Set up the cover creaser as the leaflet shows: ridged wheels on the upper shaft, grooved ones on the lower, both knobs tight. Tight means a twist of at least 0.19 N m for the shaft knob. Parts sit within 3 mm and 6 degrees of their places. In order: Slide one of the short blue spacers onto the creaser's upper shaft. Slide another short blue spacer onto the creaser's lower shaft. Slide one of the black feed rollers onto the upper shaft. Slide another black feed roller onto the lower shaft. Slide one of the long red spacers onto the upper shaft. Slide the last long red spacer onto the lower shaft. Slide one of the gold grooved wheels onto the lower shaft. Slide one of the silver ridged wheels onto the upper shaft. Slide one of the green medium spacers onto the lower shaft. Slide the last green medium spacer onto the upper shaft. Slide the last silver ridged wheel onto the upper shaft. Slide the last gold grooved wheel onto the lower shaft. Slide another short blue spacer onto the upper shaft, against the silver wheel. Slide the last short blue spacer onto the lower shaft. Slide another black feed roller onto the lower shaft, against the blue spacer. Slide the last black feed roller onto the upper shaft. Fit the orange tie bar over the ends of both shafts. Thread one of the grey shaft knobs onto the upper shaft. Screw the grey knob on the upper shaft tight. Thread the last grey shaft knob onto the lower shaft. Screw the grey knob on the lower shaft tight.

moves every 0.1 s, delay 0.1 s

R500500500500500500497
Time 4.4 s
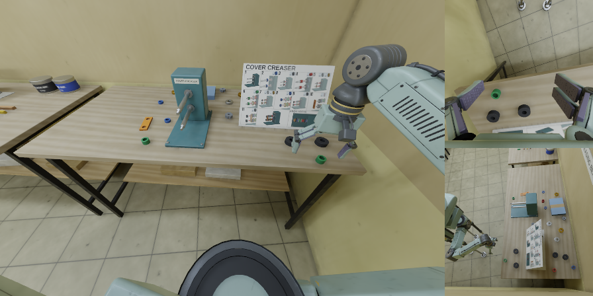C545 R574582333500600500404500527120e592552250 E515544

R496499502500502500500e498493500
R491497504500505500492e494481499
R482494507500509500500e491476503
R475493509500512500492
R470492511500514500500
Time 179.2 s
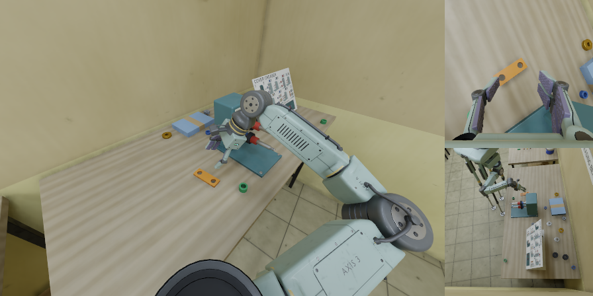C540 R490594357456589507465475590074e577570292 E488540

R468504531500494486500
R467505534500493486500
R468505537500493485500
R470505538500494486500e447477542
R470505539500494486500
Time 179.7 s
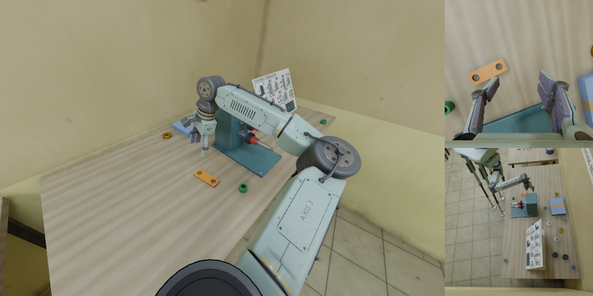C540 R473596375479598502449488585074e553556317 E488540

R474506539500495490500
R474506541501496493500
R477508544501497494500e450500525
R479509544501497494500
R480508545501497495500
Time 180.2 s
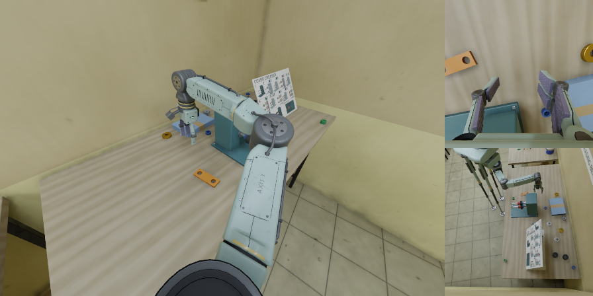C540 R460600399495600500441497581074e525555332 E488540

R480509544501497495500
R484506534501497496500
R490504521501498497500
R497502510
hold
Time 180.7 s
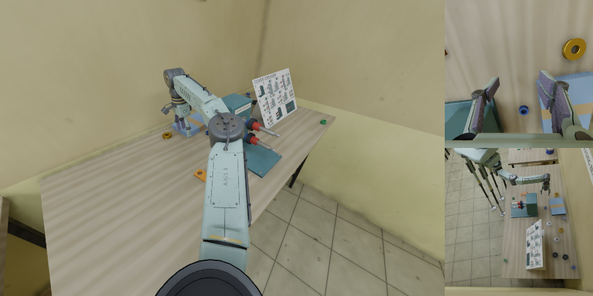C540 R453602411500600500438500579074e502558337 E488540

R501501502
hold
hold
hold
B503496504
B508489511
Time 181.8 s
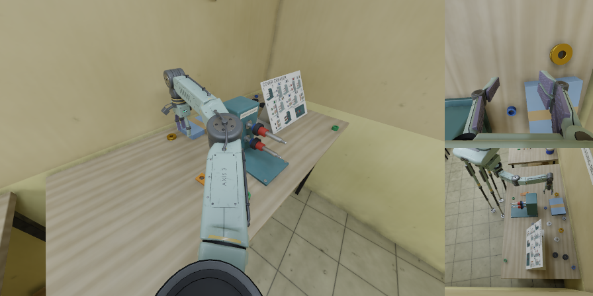C540 R454602411500600500438499579074e502558339 E488540

B533460542
B532461542
B530463540
B526468535
B522473529
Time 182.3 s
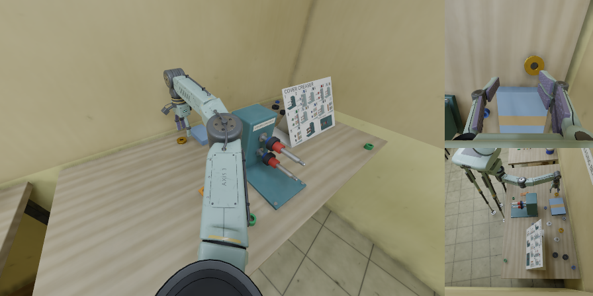C540 R454602411500600500438500579074e502558338 E488540

B517479523
B511486515
hold
hold
hold
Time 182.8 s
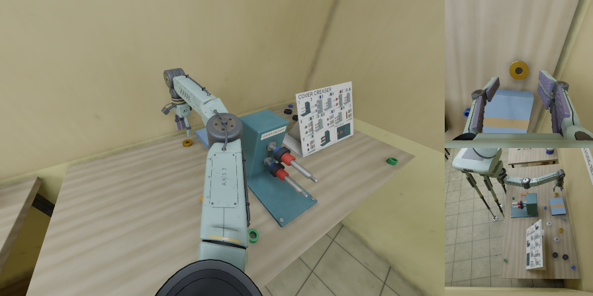C540 R454602411500600500438500579074e503558337 E488540

hold
hold
hold
hold
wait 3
R500505500
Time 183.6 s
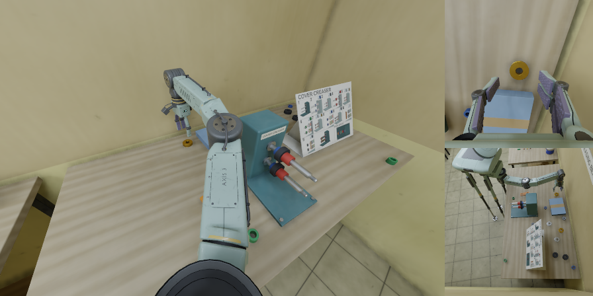C540 R454602411500600500438500579074e503558337 E488540

R500510500
R500517501
R500521501
R500523500
R500523500
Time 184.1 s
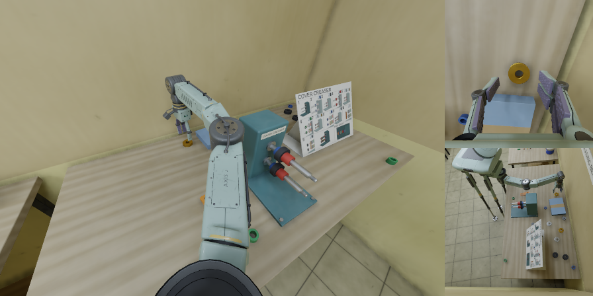C540 R454610411500600500438500579074e505562337 E488540

R500523501
R500522501
R500517501
R500511500
Re499499500
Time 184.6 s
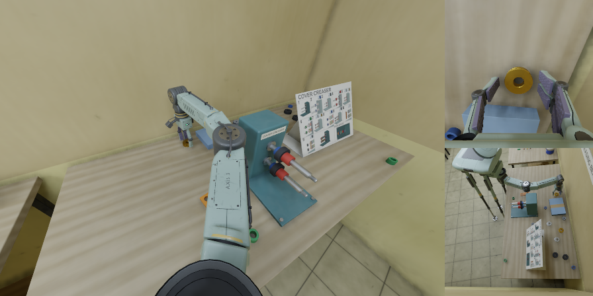C540 R454620412500600500438500579074e506567338 E488540

hold
hold
hold
R500500500500500500466
hold
hold
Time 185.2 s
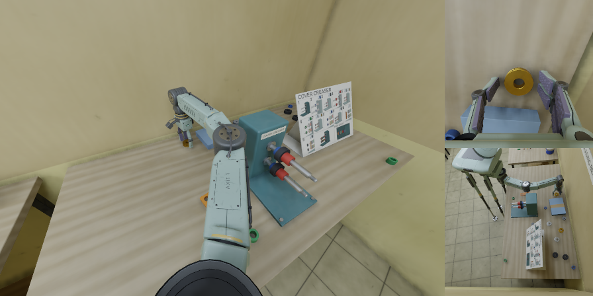C540 R454620411500600500438500579071e506567338 E488540

hold
hold
hold
hold
hold
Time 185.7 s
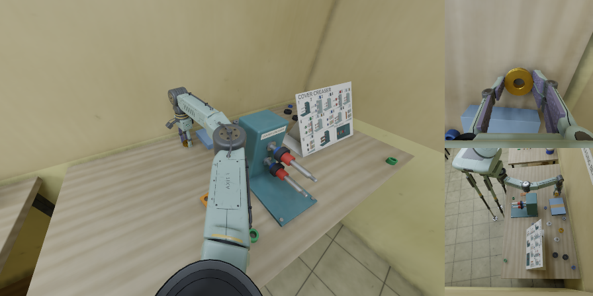C540 R454620411500600500438500579052e506567338 E488540

hold
hold
R500493499
R499485497
R499474495
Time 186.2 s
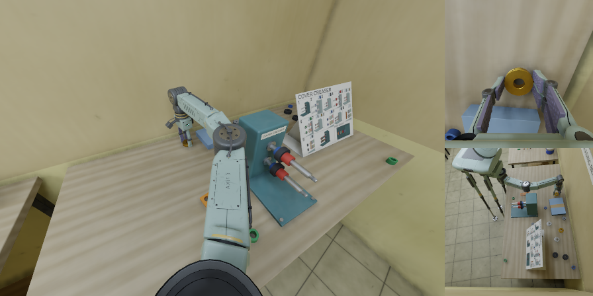C540 R453618411500600500438500579052e506566338 E488540

R499467494e497481498
R498465494
R497467494
R497475495
R499484497
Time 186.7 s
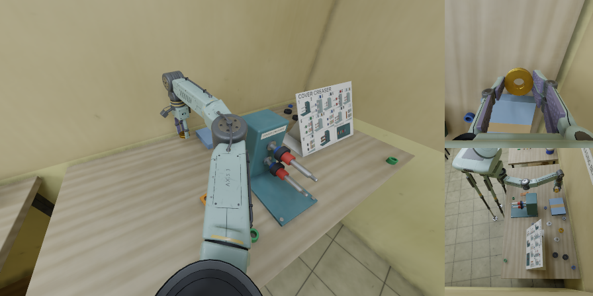C540 R452601408500600500438500579051e505558336 E488540

R500492499
hold
hold
hold
B498502497
B492509489
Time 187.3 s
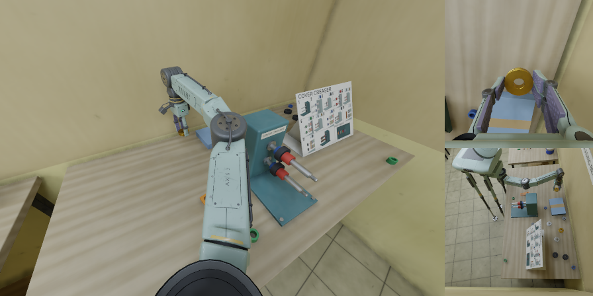C540 R452600408500600500438500579051e505557336 E488540

B483518477
B475527465
R499497498 B469534456
B464539449
B463541447
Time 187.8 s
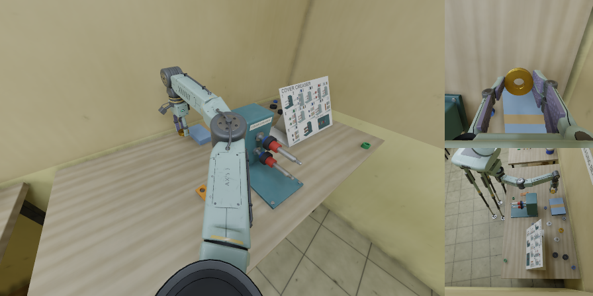C540 R452600408500600500438500579051e505557336 E488540

B463540448
B466537452
B472531459
B480523470
B488513482
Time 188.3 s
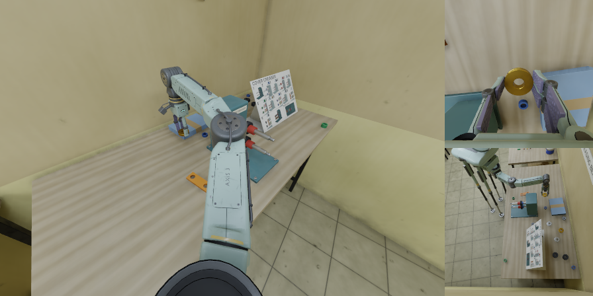C540 R452600408500600501438499579051e505557337 E488540

R501501501499500499500
hold
R500500501
hold
hold
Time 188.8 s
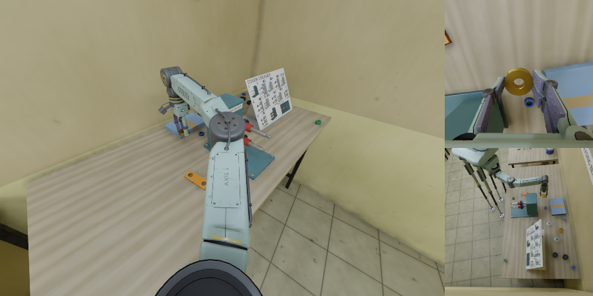C540 R452600408501600500438501579051e504557336 E488540

hold
hold
R502498491500500501500
R505496479500499503500
R509494466500499504500
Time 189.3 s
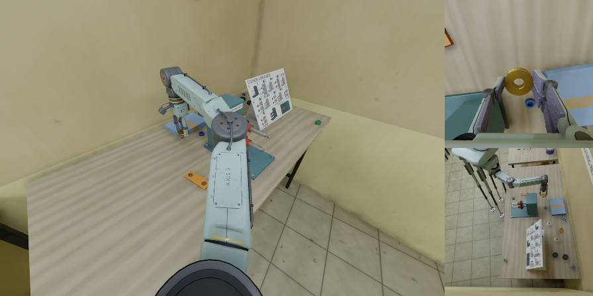C540 R453599404499600500438499578051e510556335 E488540

R511493458500499506500e552498488
R511493454500499506500
R512492453499499506500
R515492456499500507500e546502481
R519494459499501509500
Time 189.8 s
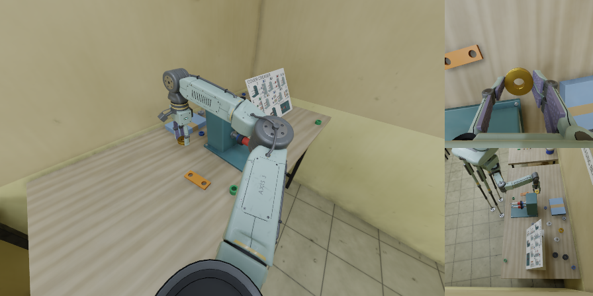C540 R459596382488599502437491577051e536556328 E488540

R524494462499504511500e550509473
R527495463498507513500
R529496466498509513500
R532497467498510514500
R533496468499510514500e546524456
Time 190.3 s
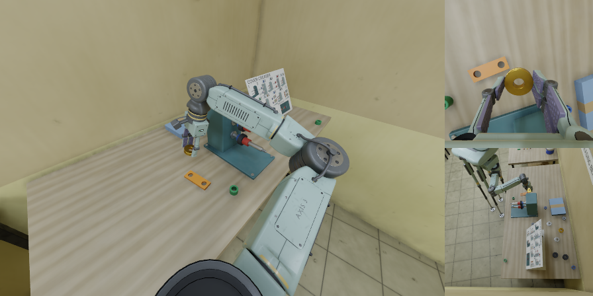C540 R473594363468595504450480584051e562565311 E488540

R533496470499510514500
R532496472499509514500
R532497475499509514500
R532498478499509514500e525531451
R530498482499509513500
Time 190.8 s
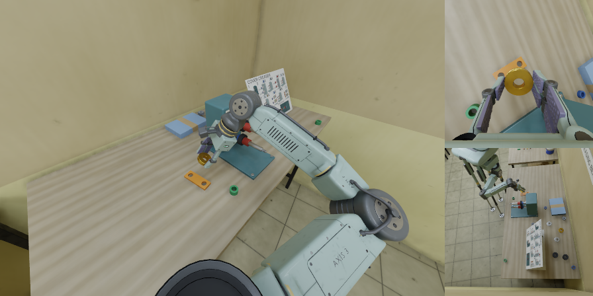C540 R491594349445583511474470592051e580581286 E488540

R528499487499510514500
R527502491499510514500
R527502495499509514500
R526502497500509513500
R526502498500509513500
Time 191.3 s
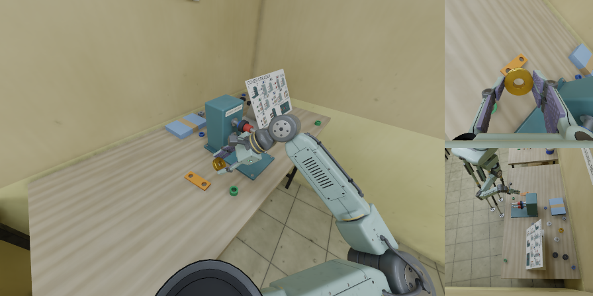C540 R503595345430569521495467594051e584599266 E488540

R525503497500509513500e498530468
R526503498499510514500
R526502498499510514500
R526502497500509513500
R526503496500509513500
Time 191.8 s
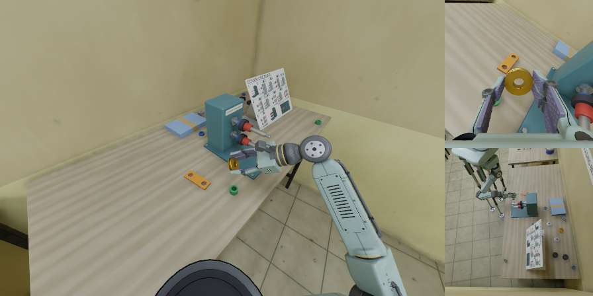C540 R518595344420549534521470593051e581614251 E488540

R526503498500510514500
R527503499499510514500
R526503499499509513500e486522479
R526503497500509513500
R525503496500509513500
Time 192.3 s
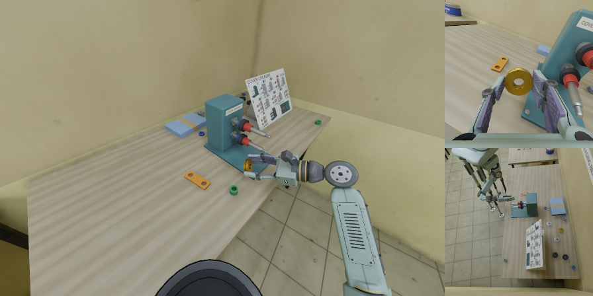C540 R530597343417532546541477588051e573627240 E488540

R526503497500510514500
R526503501500510514500
R526503507500509513500e483521498
R527504515499508512500e486520510
R528505523499508512500
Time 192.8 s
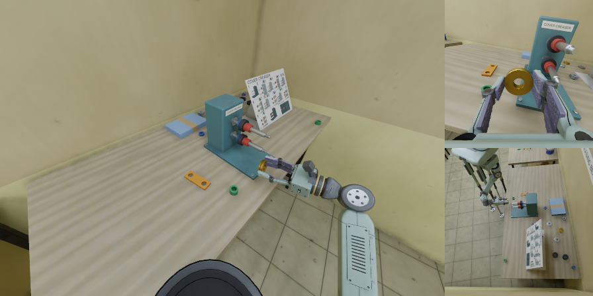C540 R543598345421513560559489580051e565639237 E488540

R529506531500508511500
R528506533500508510500
R521504528500506508500
R514503519500505505500
R507501509500503502500
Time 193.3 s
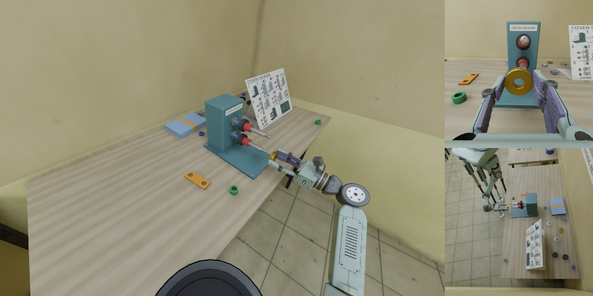C540 R555601359427501568568500573051e564640245 E488540

hold
hold
hold
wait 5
R499499501
R497499502
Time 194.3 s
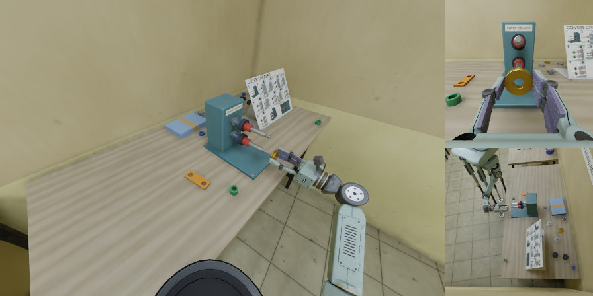C540 R556601360428501569569500572051e564640245 E488540

R496499503501500501500
R495499504
R495499504
R495499503e502497500
R496499503
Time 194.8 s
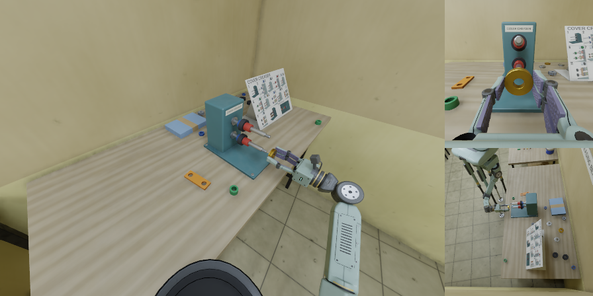C540 R553601362428500569569500572051e564641246 E488540

R496499504
R495500504
R495499504
R496499504
R496499504
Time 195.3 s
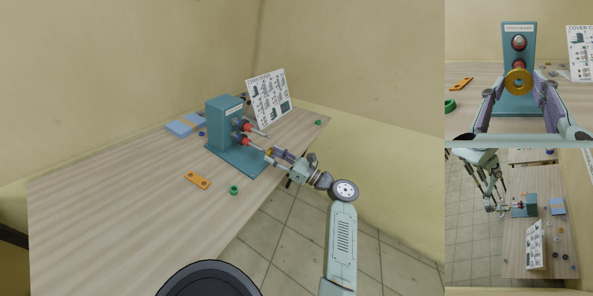C540 R551601364428500569569500572051e564641247 E488540

R495500504
R495499504
R495499504
R496500504
R496500504
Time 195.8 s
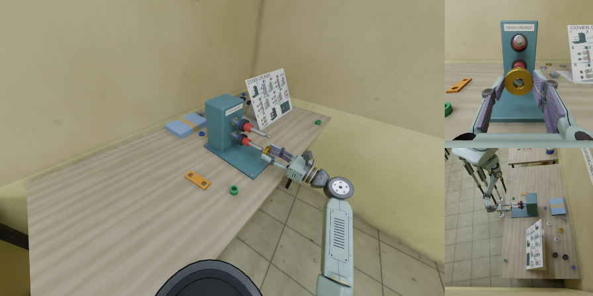C540 R549601366428500569569500572051e564641248 E488540

R496500504
R495499504
R495499504
R495499504
R496500504
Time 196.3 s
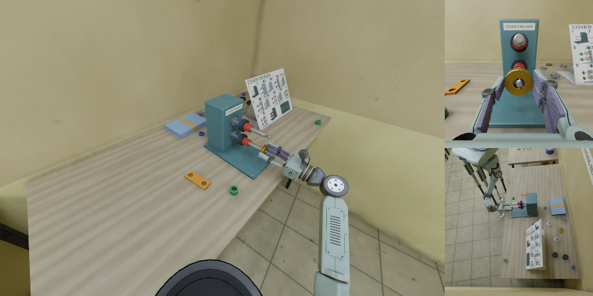C540 R546601368428500569569500572051e563641249 E488540

R496500504
R494499504
R494499504
R494499504
R495499504
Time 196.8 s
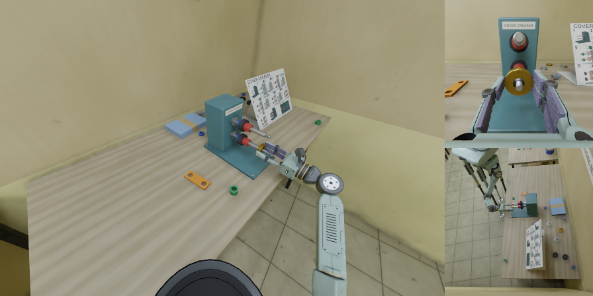C540 R544601370428500569569501572052e563641251 E488540

R495499504
R495499503
R495499503
R495499504
R495499504
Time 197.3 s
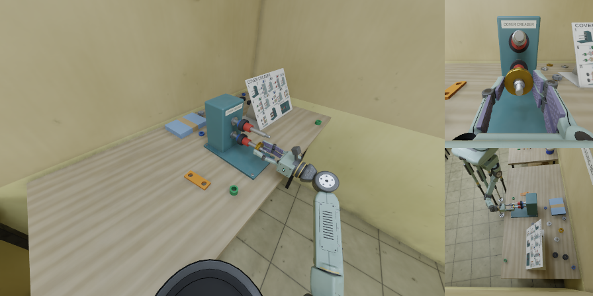C540 R542601372428500569569501572052e563641252 E488540

R495499503
R495499503
R495499504
R495499504
R495499504
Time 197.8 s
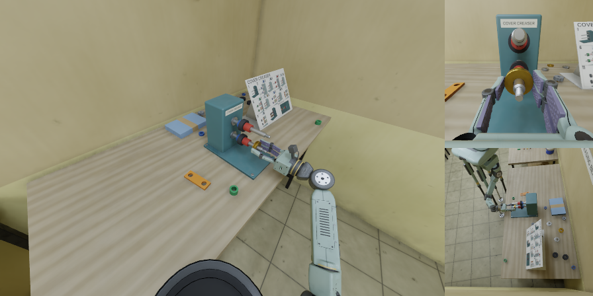C540 R540601374428500569569500572052e563641254 E488540

R495499504
R495499504e502498502
R495499504
R495499503
R495499503
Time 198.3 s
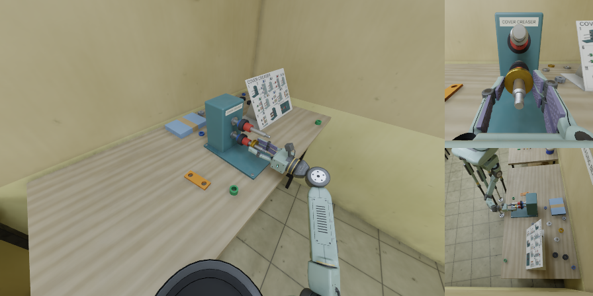C540 R538601377428500569569500572052e564640255 E488540

R495499504
R495499504
R495499504
R495499503
R495499503
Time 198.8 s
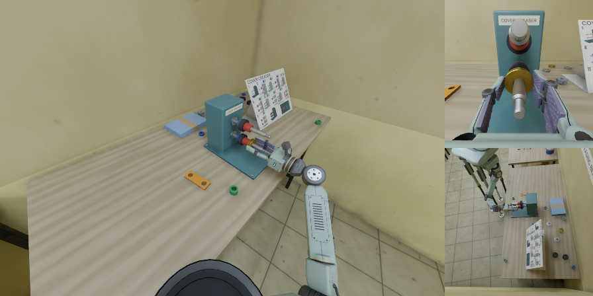C540 R535601379428500569569500572052e564640256 E488540

R494499503
R494499503
R494499503
R494499504
R494499504
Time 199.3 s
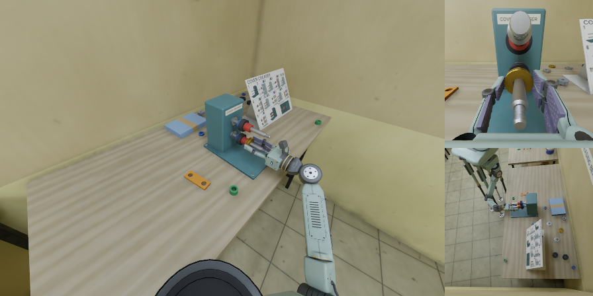C540 R533601381428500569569501572052e564640258 E488540

R494499504
R495499503
R497499502
R498499501
hold
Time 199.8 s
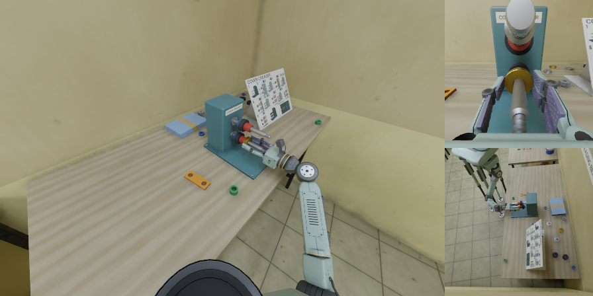C540 R532601382428500569569501572052e564640259 E488540

hold
hold
R499500500500500500520
hold
hold
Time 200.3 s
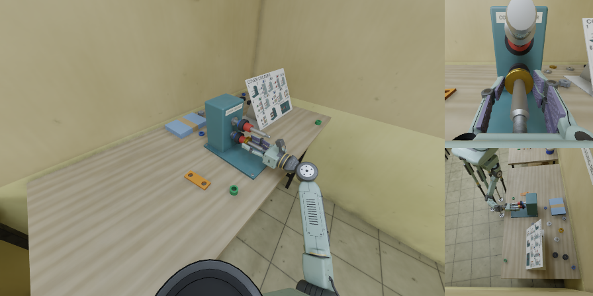C540 R531601382428500569569500572058e564640259 E488540

hold
R501500500
hold
hold
R500500500
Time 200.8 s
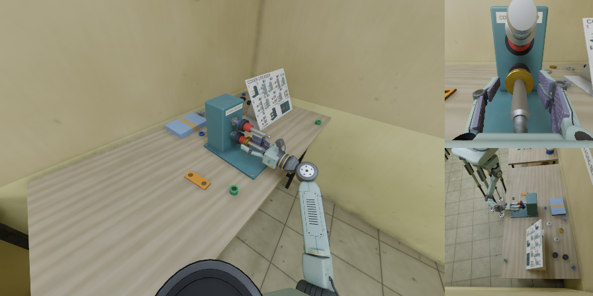C540 R532601382428500569569500572072e564640259 E488540

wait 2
R505500495
R512500488
R520500480e501501485
R525500475
R527500474
R528500474
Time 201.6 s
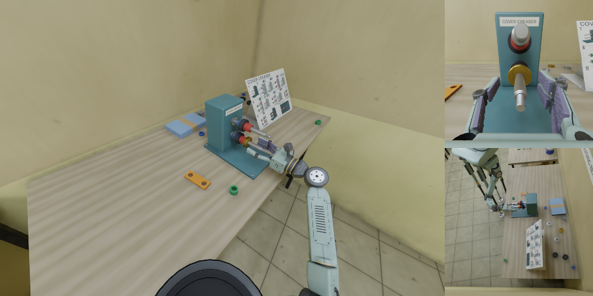C540 R542601373428499569569500572072e563641252 E488540

R528502474500499500500e501499484
R527502475
R522501481
R514500488
R506500494
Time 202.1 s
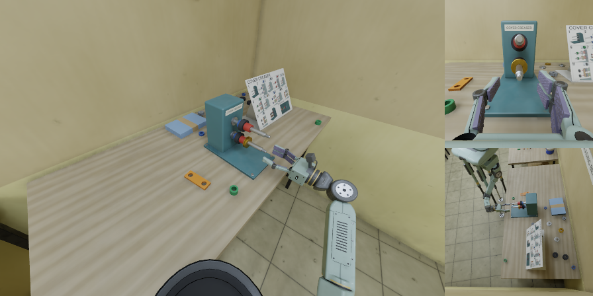C540 R553601362428499569569500572072e563641246 E488540

R502500498
hold
hold
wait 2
R498496496501499497500
R496491491503497494500
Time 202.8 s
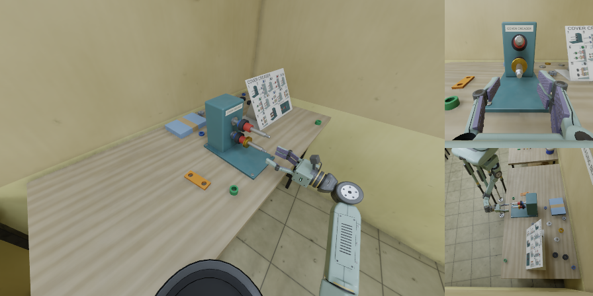C540 R553601361427500568568499573072e564641245 E488540

R495486486504494490500
R493484484505492488500
R492483483506491486500
R491482482507492486500e514482498
R491482482506492486500
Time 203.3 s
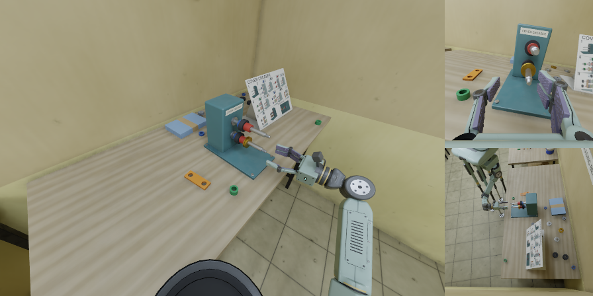C540 R550593353420510559557478580072e570634245 E488540

R491483484506492487500
R491483487506491487500
R490482489506491486500
R489481492506491486500
R488482495506492486500
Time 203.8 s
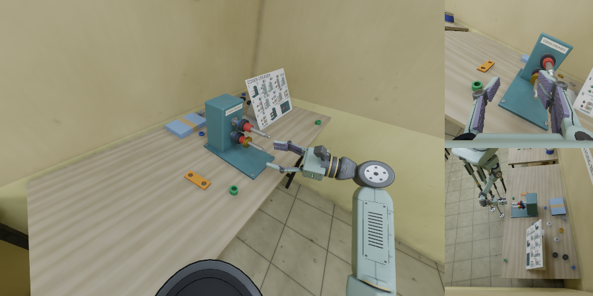C540 R546585346417523550539460583072e576624247 E488540

R487481498506492486500
R487480501506492487500
R487480503506491487500e513469516
R486481504506491487500
R486480503506492486500
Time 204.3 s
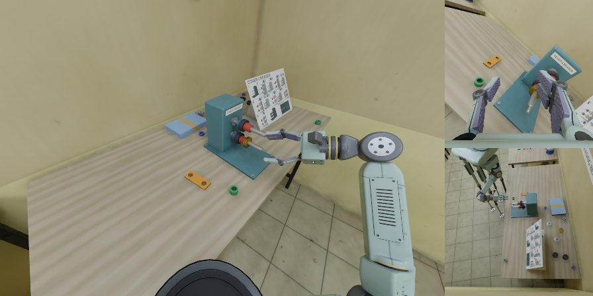C540 R538574347418540540512443582072e583609255 E488540

R486480503506492486500
R486481503506492486500
R486481503506492486500
R486482503506492487500
R487481503506492487500
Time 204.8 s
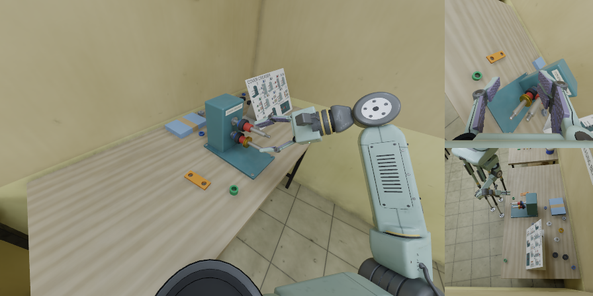C540 R531564348425556534485435575072e586593264 E488540

R487481504507492486500
R487481505506492486500
R486483506506492487500e498467516
R486485509506492487500
R485486513506492486500
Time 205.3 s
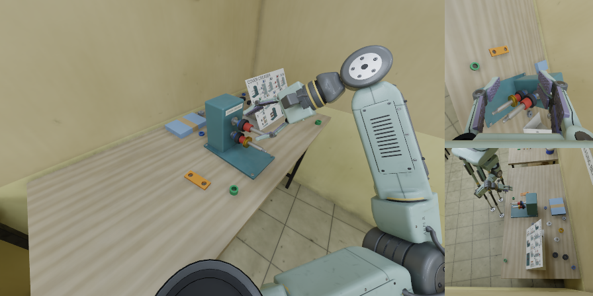C540 R525555350434569531461434565072e585577273 E488540

R484487517506492486500
R483490521506492486500
R483492525507492486500
R481494528507492486500
R480496531506492486500e482474526
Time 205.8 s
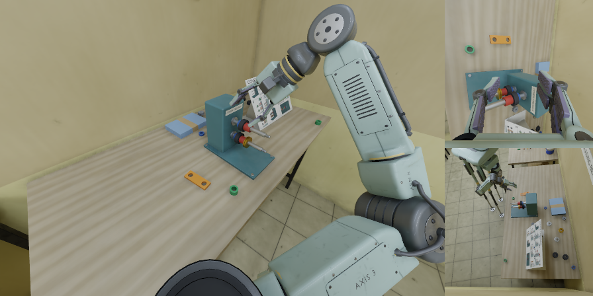C540 R517550361449580530437441550072e578563287 E488540

R480498533506492486500
R481498533507492487500
R479497534507492487500
R479496533507492486500e474477524
R480496532507492486500
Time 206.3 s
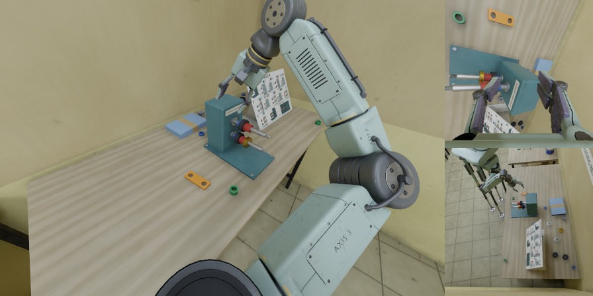C540 R506548377464588532418454534072e566551301 E488540

R481496533507492486500
R481496535507492486500
R481496534507493486500e470481519
R481496533507492486500
R482497533507492486500
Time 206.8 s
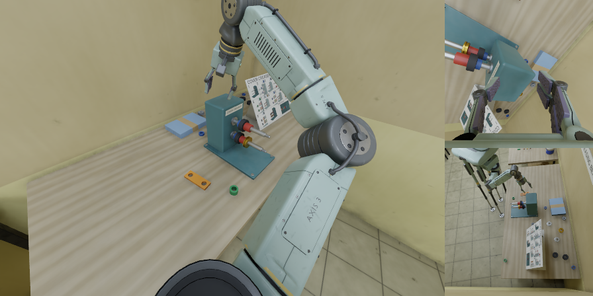C540 R495546396483591538404476514072e550541312 E488540

R482498533507492487500
R482497532507493487500e469489514
R486498525506494490500
R490498517504496493500
R496500508
